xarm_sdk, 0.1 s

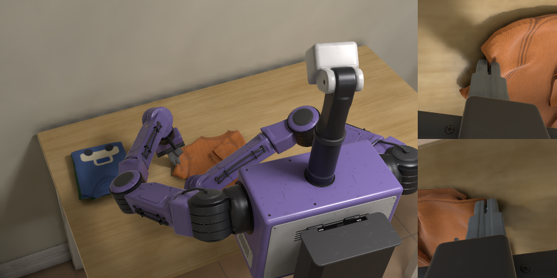R 305 132 20, 2 -29 -96, -6 95 -29, 2. L 597 186 31, 3 -27 -96, 5 -96 27, 2. Base. Camera -710 537 1466, 67 -24 -70, -31 -95 3
right.set_servo_cartesian([304.7, 132.1, 19.6, -162.9, -0.1, -176.6])
right.set_gripper_position(18)
left.set_servo_cartesian([597.0, 186.0, 31.1, 164.3, -0.6, 3.4])
left.set_gripper_position(22)
base.move(0.0, 0.0, 0.0)

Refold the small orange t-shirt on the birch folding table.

right.set_servo_cartesian([304.8, 131.4, 25.3, -161.4, -0.1, -176.5])
right.set_gripper_position(0)
left.set_servo_cartesian([596.7, 183.3, 43.3, 164.1, -0.7, 3.4])
left.set_gripper_position(0)
